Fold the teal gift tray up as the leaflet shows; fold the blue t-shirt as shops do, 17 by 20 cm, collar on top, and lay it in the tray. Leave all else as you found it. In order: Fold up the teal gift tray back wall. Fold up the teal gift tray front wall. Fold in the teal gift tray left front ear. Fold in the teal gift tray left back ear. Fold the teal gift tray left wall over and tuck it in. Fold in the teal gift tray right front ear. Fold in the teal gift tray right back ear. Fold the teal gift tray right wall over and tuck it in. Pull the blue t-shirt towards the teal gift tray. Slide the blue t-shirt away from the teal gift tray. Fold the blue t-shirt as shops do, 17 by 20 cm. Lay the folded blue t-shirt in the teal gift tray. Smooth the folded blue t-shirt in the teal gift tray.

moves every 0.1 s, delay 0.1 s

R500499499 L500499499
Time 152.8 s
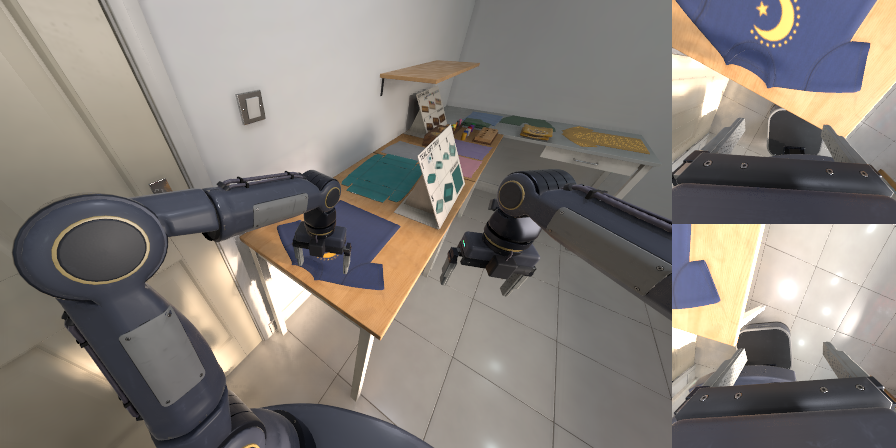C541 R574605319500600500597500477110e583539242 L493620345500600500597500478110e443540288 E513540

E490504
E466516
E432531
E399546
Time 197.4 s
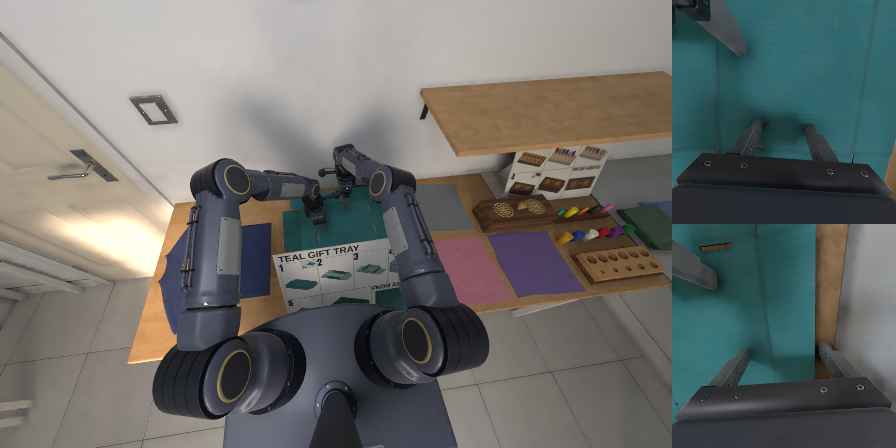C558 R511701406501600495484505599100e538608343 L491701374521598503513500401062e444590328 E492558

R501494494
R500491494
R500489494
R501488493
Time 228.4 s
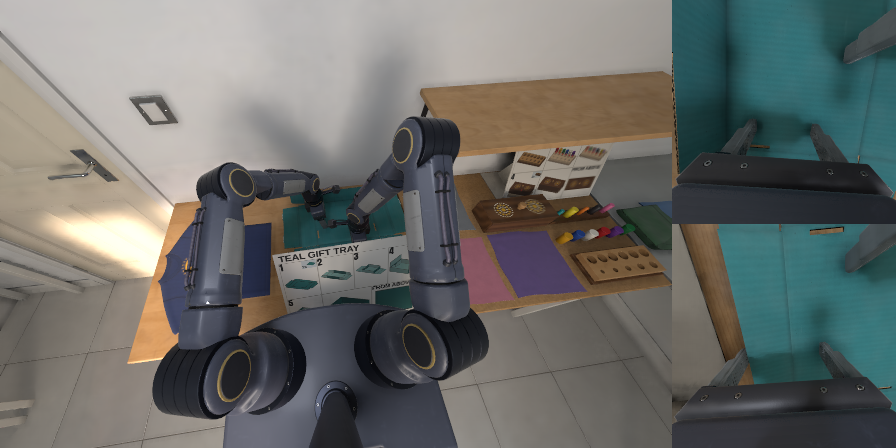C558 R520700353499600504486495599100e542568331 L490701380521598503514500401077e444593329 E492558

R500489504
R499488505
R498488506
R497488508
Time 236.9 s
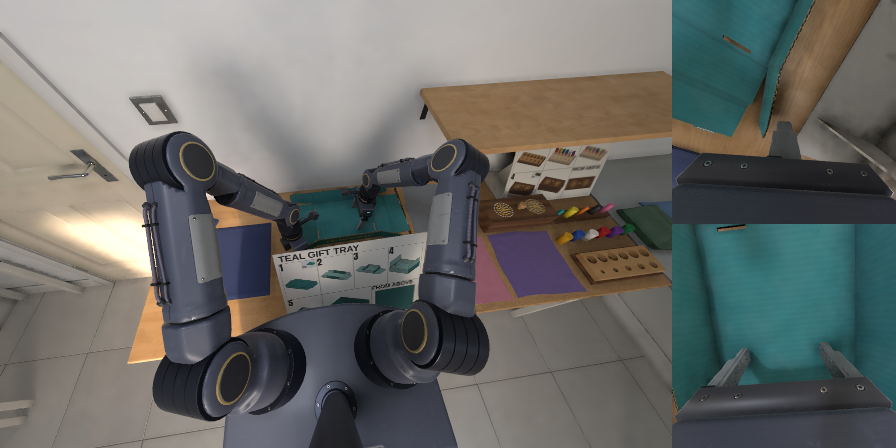C558 R523701381479598497486500599100e567587338 L470692337510599487552483416000e436567317 E492558

L489499532
L495499534
L502500536
L512499535
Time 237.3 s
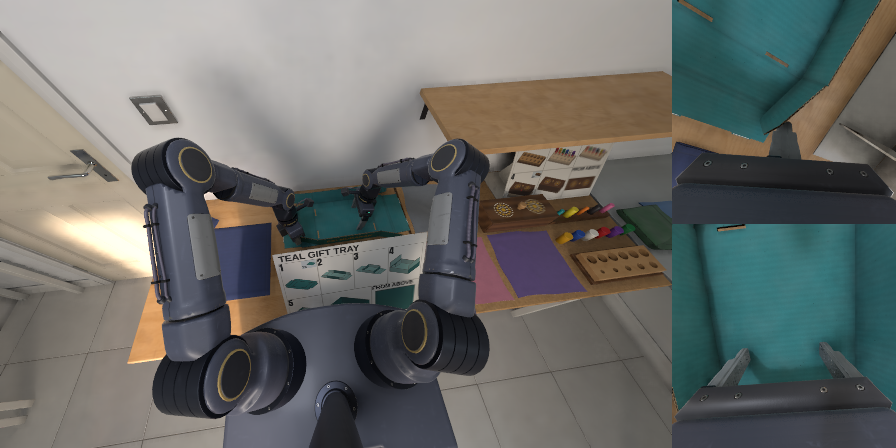C558 R524701381479598497486500599100e567587338 L467692352510599486552483416000e435573320 E492558

L521499531
L526499524
L526500517
L526500510
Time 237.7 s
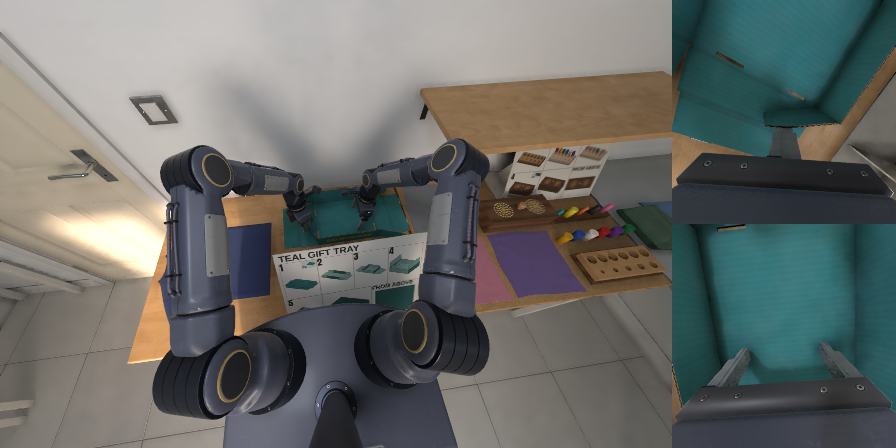C558 R523701381479598497486500599100e567587338 L475692363510598486552483417000e442580324 E492558

L528500505
L529499500
L528499496
L526499492
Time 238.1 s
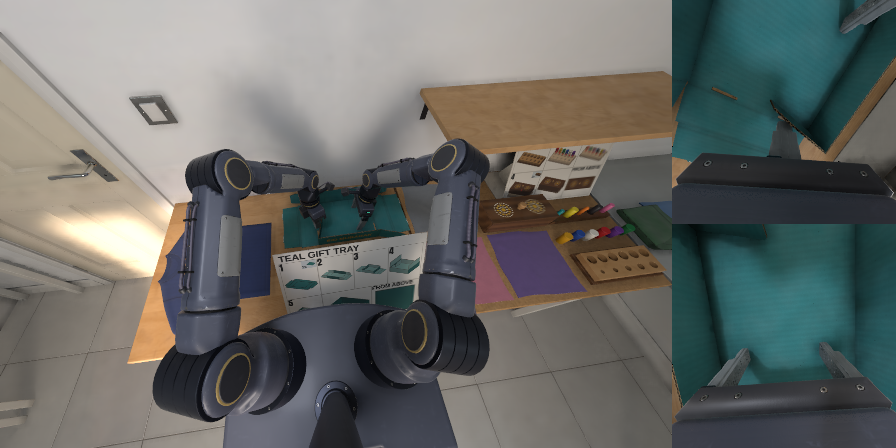C558 R523701381479598497486500599100e567587338 L488692365510599486552483416000e450581325 E492558

L522500488
L518499486
L512498488
L496499501
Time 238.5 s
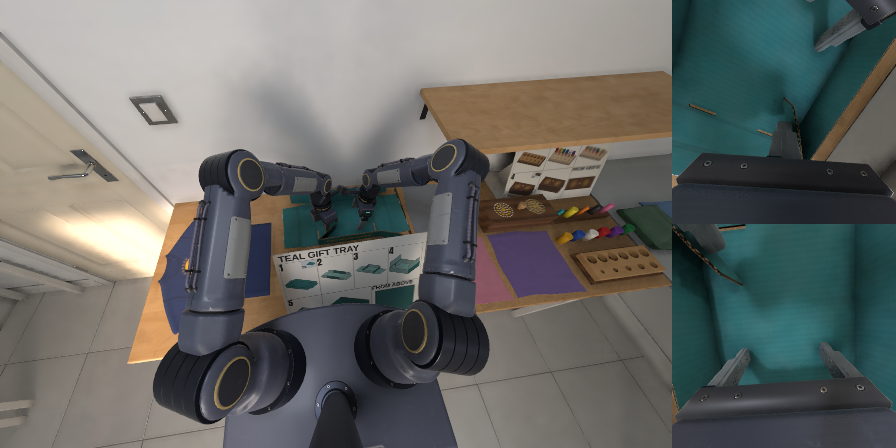C558 R523701381479598497486500599100e566587338 L496692360510599487552483416000e454580324 E492558

L478500514
L466500516
L461500510
L457499500
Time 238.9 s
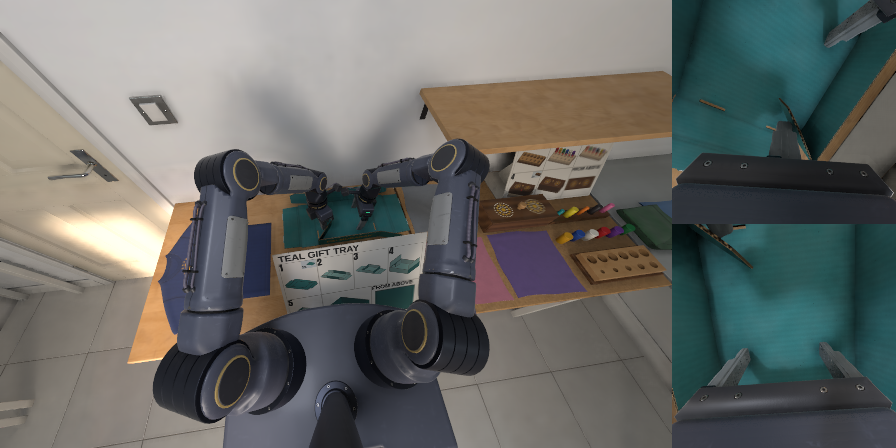C558 R523701381479598497486500599100e567587338 L485692366510599486552483416000e447581325 E492558

L458499493
L473499493
hold
L499499499
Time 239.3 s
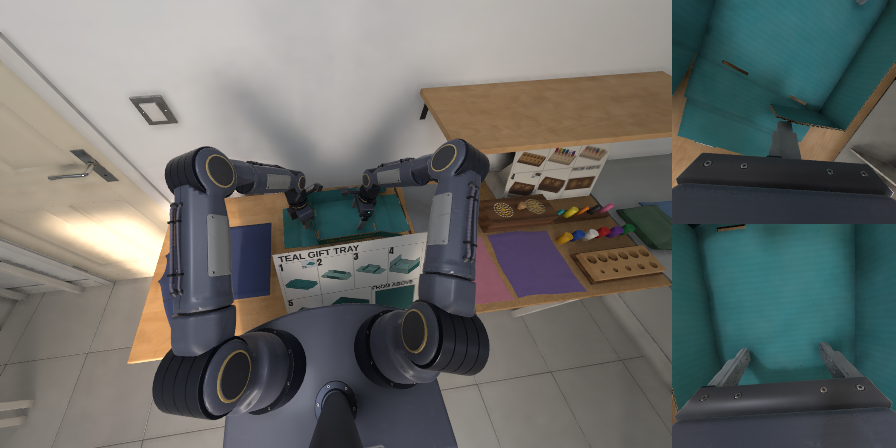C558 R524701381479598497486500599100e567587338 L473692364511599487552483416000e439579323 E492558

hold
hold
L515500502
L530500505
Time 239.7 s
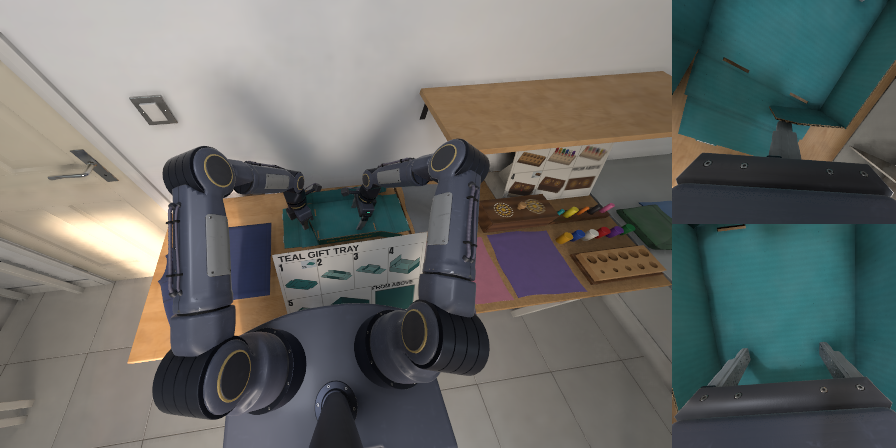C558 R523701381479598497486500599100e567587338 L473692364510599487552483417000e441579324 E492558

L537500504
L535501499
L533501493
L532500489
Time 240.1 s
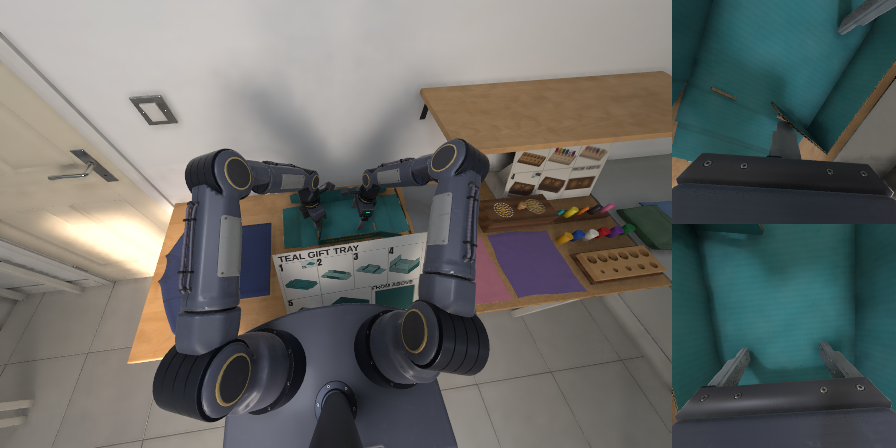C558 R523701381479598497486500599100e567587338 L488692365510599486552483416000e450581325 E492558

L526499485
L520499482
L513499484
L508498487
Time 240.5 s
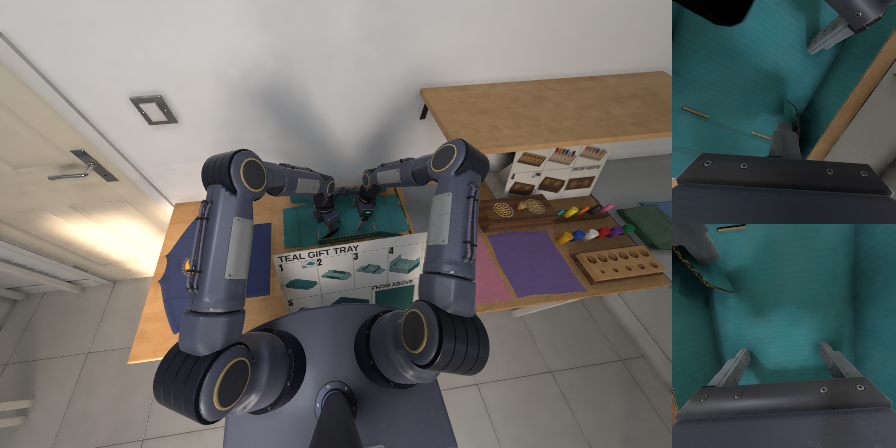C558 R523701381479598497486500599100e566587338 L498692358510599487552483416000e456579324 E492558

L504498493
L500499498
L492500509
L483500519
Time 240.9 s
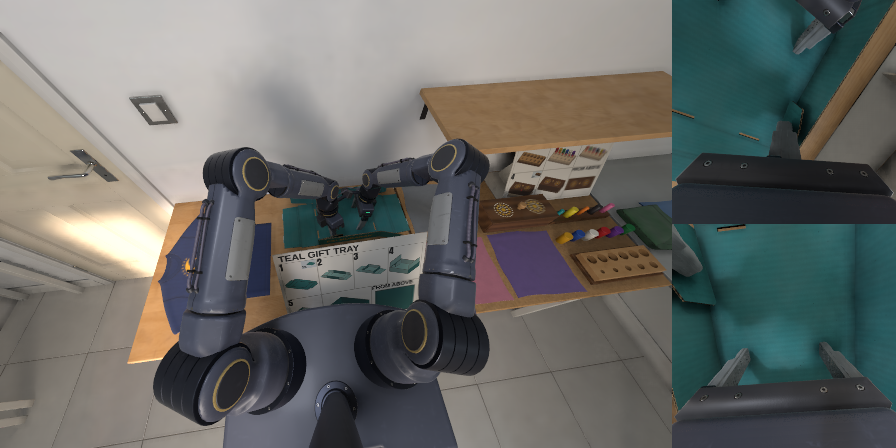C558 R523701381479598497486500599100e566587338 L499692357510599487552483416000e456579324 E492558

L472500522
L464500519
L463500509
L467500501
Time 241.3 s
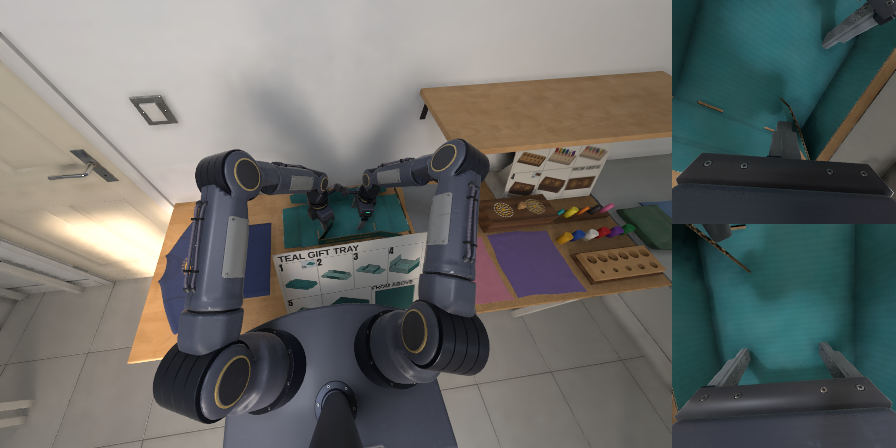C558 R523701381479598497486500599100e567587338 L487692365510599486552483417000e448581325 E492558

L471499496
L473499496
L482499498
L493500499
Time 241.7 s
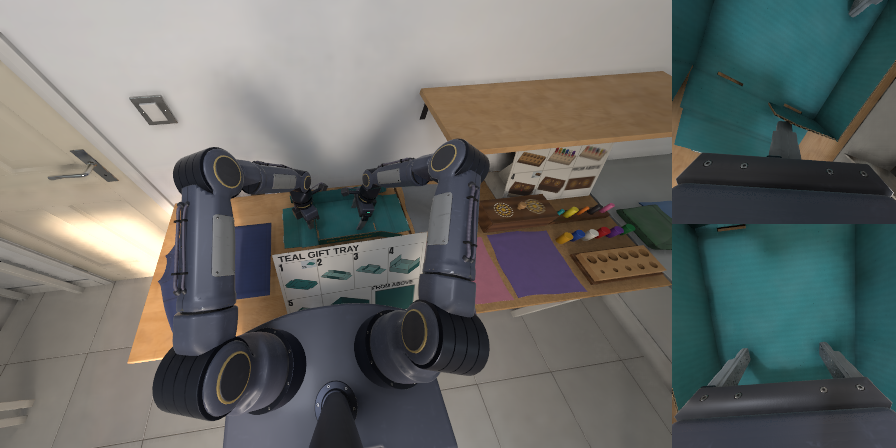C558 R523701381479598497486500599100e567587338 L476692364511599487552483417000e441579324 E492558

hold
hold
hold
hold
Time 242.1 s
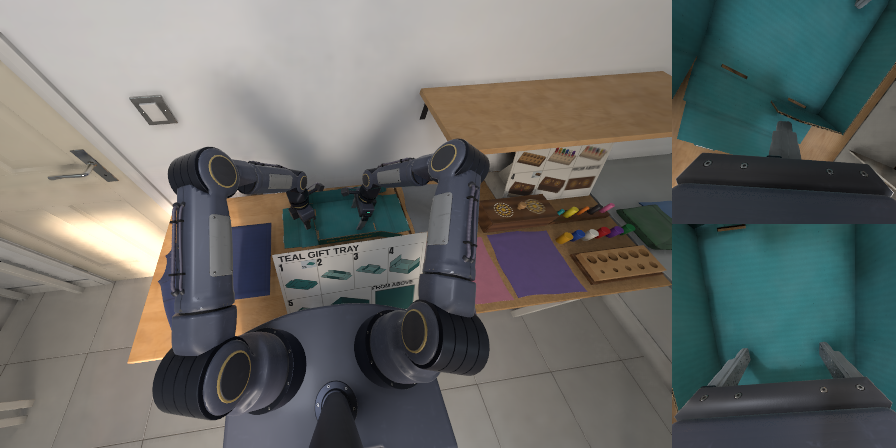C558 R523701381479598497486500599100e567587338 L475692364510599487552483416000e441579324 E492558

L496495507502493501500
L492492514504486501500
L490489517505483502500
L491489516505483502500
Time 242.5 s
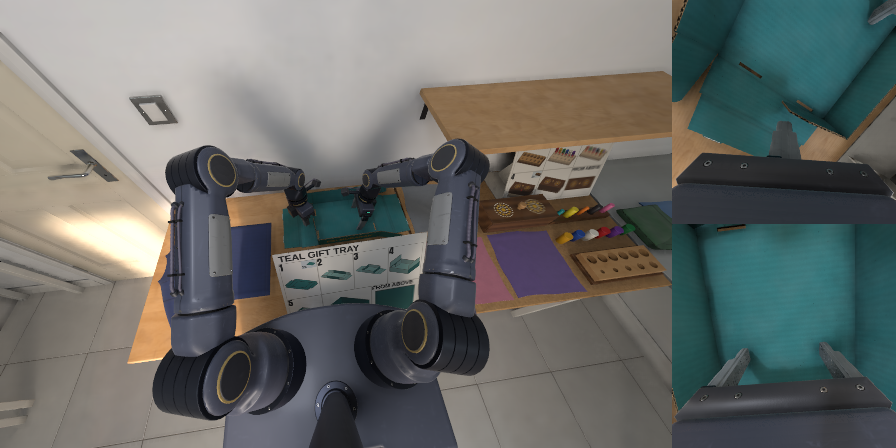C558 R523701381479598497486500599100e567587338 L473689369510599493565488425000e441577323 E492558

L492488516505483502500
L491489515505483502500
L490489516505483502500
L490490517505483502500
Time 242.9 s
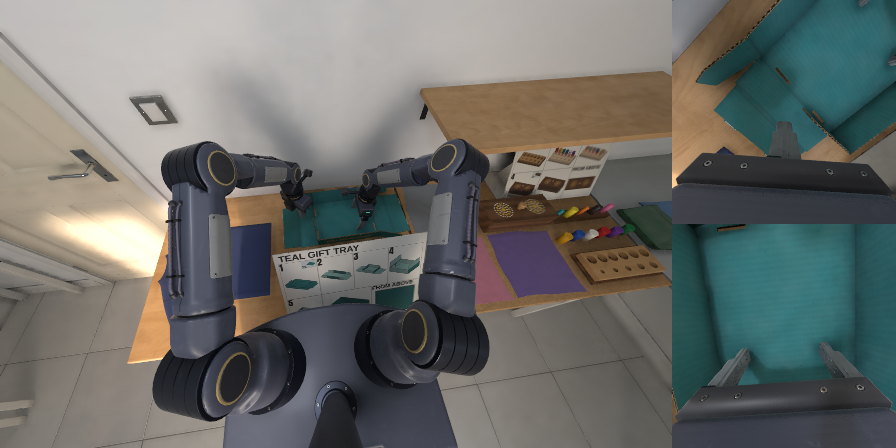C558 R523701381479598497486500599100e567587338 L469685376508600502582494443000e443573321 E492558

L490491518505483502500
L491491518505483502500
L493494521506484501500
L494497524506485500500
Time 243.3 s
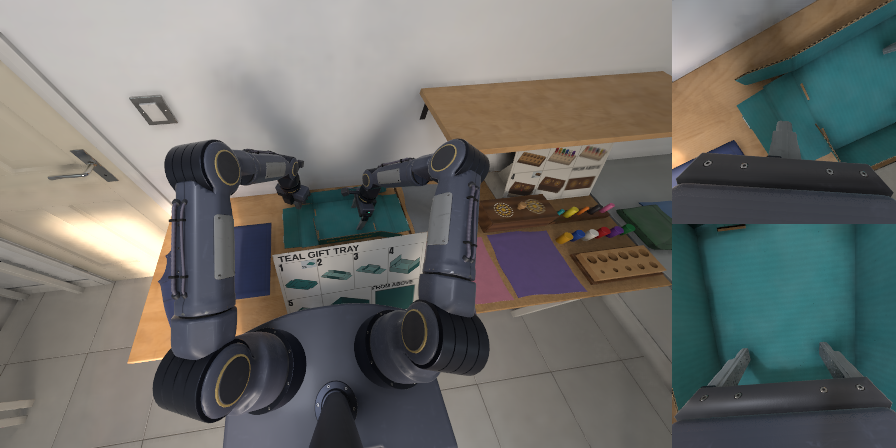C558 R523701381479598497486500599100e567587338 L466682385504599511593500464000e446572321 E492558

L495499525506486500500
L495499525506486500500
L495499525506485499500
L495499525506485499500
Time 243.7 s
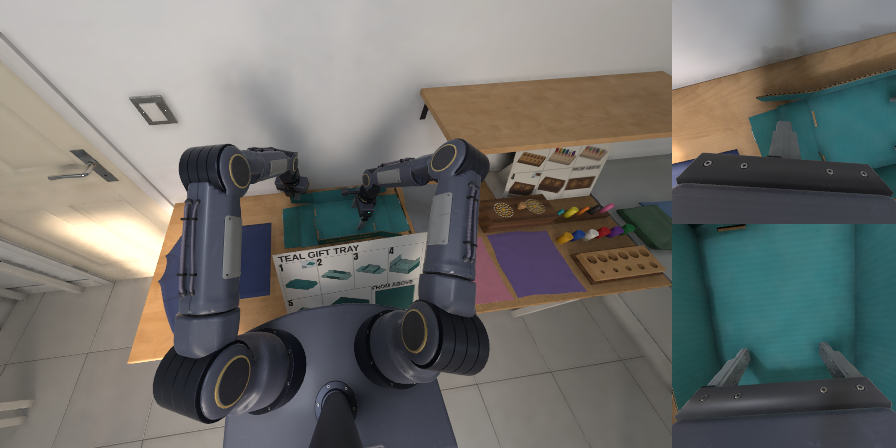C558 R523701381479598497486500599100e567587338 L464681395502598520599501485000e449576323 E492558

L494498525506485499500
L494498525506485500500
L493499525506485500500
L494502523506487499500
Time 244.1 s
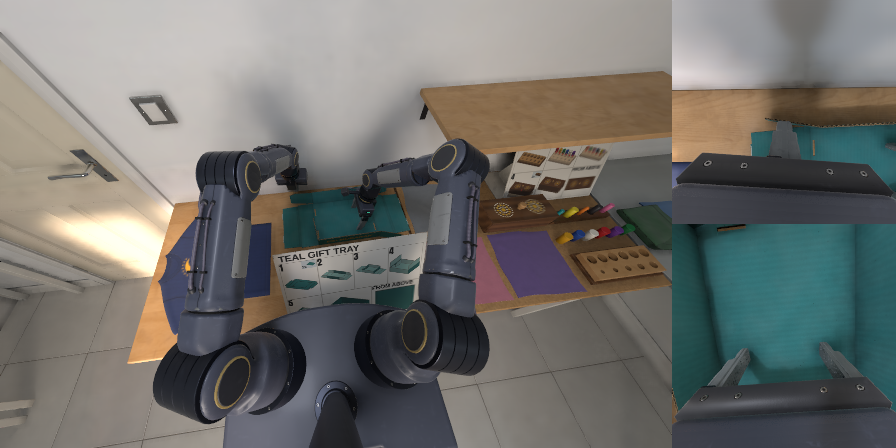C558 R523701381479598497486500599100e567587338 L461681406497596528600501507000e453582325 E492558

L496510516504492499500
L499519508502497500500
L500523503
L499522500
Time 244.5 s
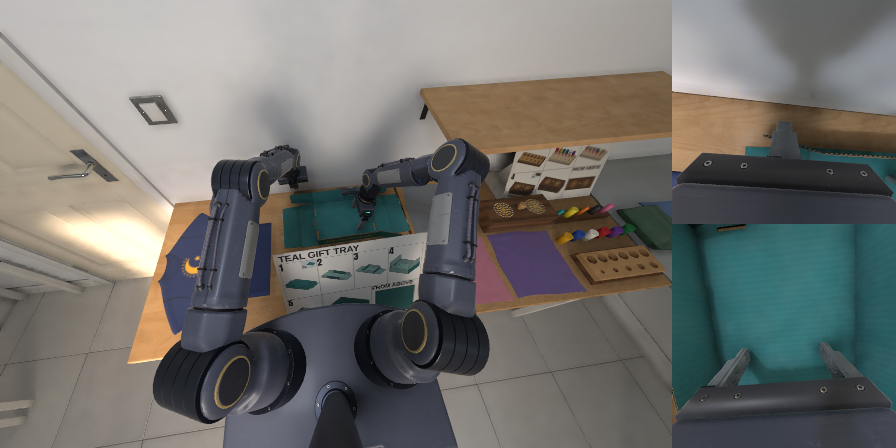C558 R523701381479598497486500599100e567587338 L461688411496595531599500514000e455589327 E492558

L496515487499500500500
L496507473498500500500
L497500468496500499500
L499499469494500499500
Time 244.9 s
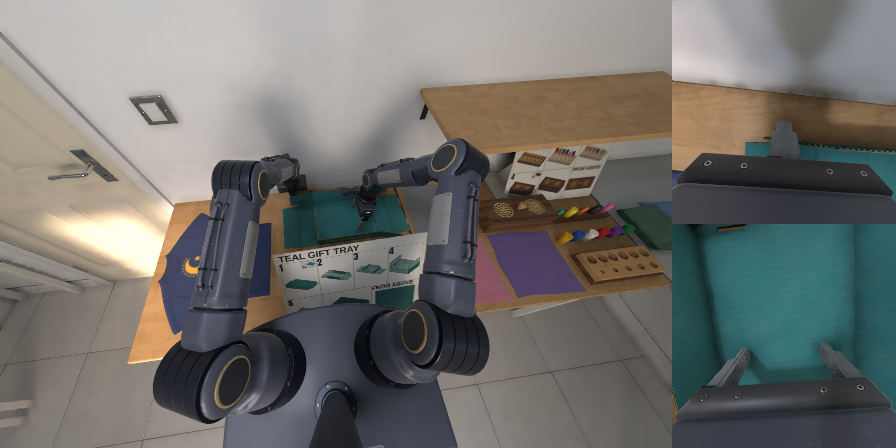C558 R523701381479598497486500599100e567587338 L459692403496596528599500514000e454585326 E492558

L504500470493500499500
L511499469492500499500
L518498470492500499500
L524497474493500499500
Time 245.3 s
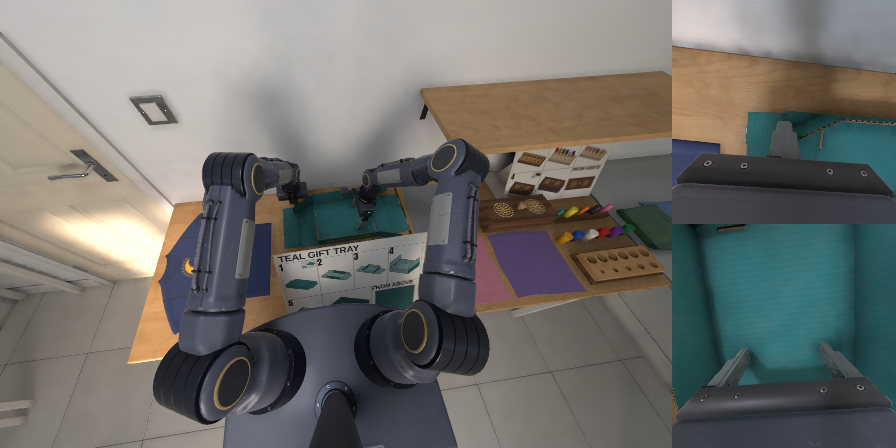C558 R523701381479598497486500599100e567587338 L463691390497598518599500515000e455580324 E492558

L530498480494500499500
L535499485494500499500
L534500495496500499500
L531500503497500499500
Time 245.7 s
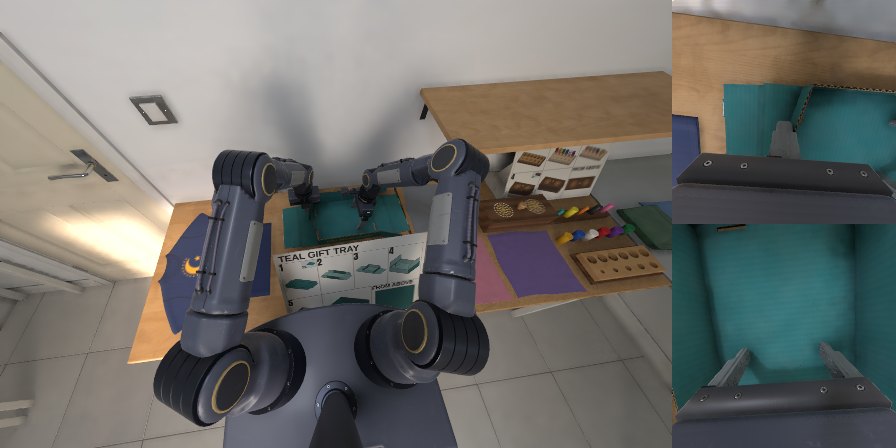C558 R523701381479598497486500599100e567587338 L477691385498599510599500515000e462580323 E492558

L527500509
L525500513
L522501516
L520501519
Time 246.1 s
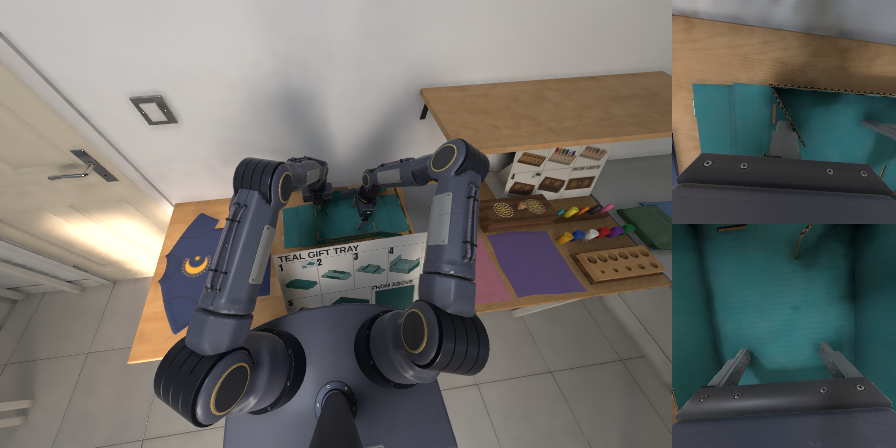C558 R523701381479598497486500599100e567587338 L488692391499600509599500515000e468587324 E492558

L516501520
L511500519
L507500517
L505500515
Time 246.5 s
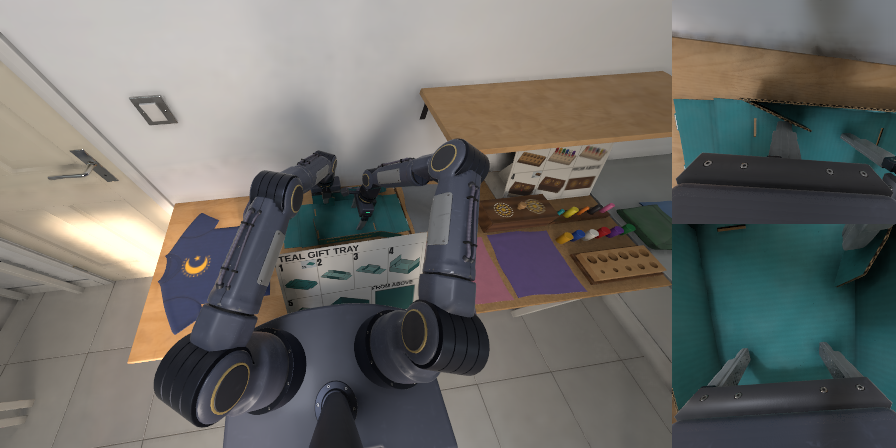C558 R523701381479598497486500599100e566587338 L493692398499600508599500515000e471598326 E492558

L502500510
L500499501
L495498486
L489497472
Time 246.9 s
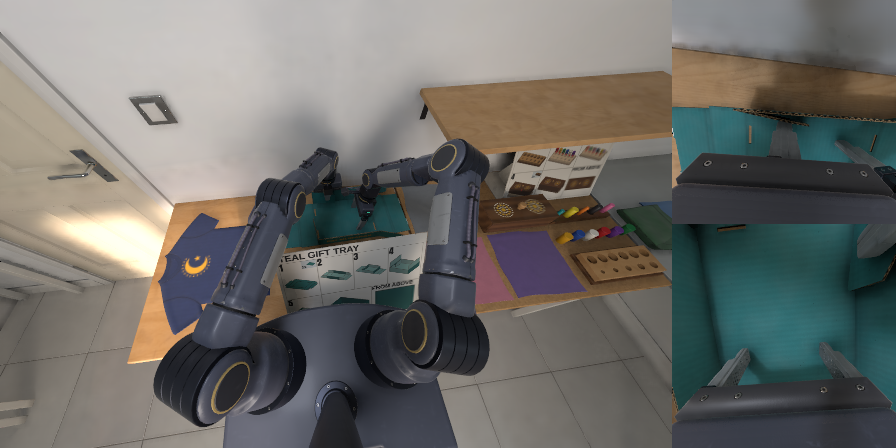C558 R523701381479598497486500599100e566587337 L493692398499600509599500515000e471599326 E492558

L478498465499500500500
L469501466498500500500
L466502478
L467501489498500500500
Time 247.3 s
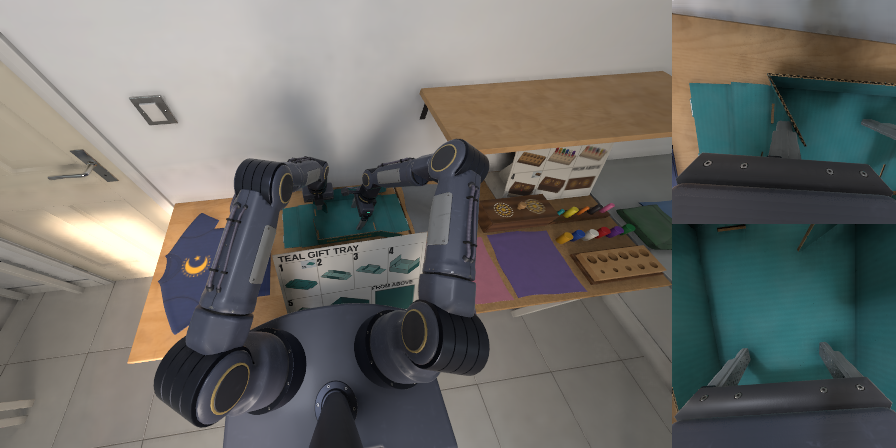C558 R523701381479598497486500599100e567588338 L482692386499600508599500515000e465583324 E492558

L468500494
L470500495
L481500496499500500500
hold
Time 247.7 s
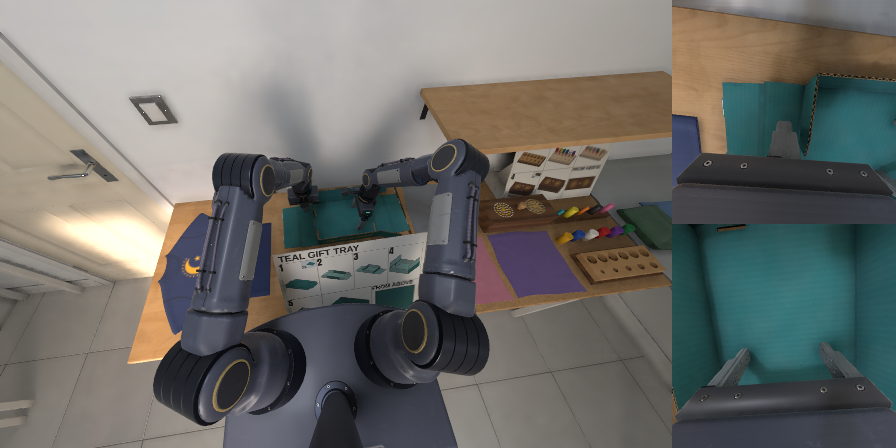C558 R523701381479598497486500599100e567587338 L470692384499600505599500515000e458581324 E492558

L500499499
hold
hold
L493498491499500499531
